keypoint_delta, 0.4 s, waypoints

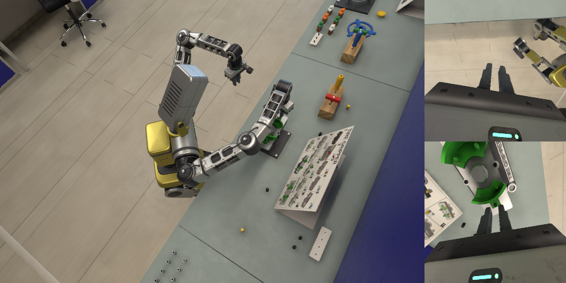R 184 1159 750, 0 100 0, -70 0 72, 16. L -20 1119 944, -1 100 0, -75 0 -66, 16. Base. Camera 1316, -12 88 47, 99 13 0

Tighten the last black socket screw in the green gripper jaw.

R501526500499500501499500501 L500500500 B500500500
